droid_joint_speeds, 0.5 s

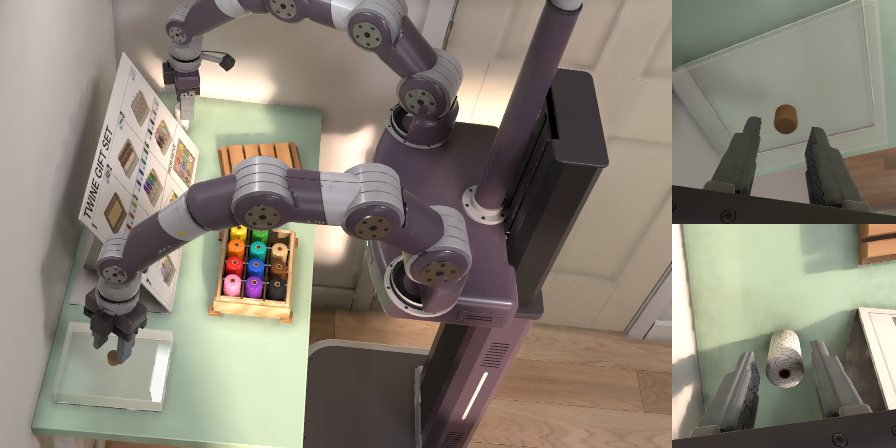R joints 19 51 30 55 0 45 -35, 537 -356 67, 0 -1 -100, -27 96 -1, 46. L joints 6 50 24 63 -12 38 64, 575 269 84, 9 14 -99, -87 49 -1, 40. Torso joints 740. Base. Camera 335 1106 1522, -7 -63 -77, -99 -4 13

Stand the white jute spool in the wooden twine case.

[0.00, 0.01, 0.01, 0.00, 0.00, -0.03, -0.01, 0.94, 0.00, 0.00, 0.00, 0.00, 0.00, 0.00, 0.00, 0.57, 0.000, 0.000, 0.000, 0.000]
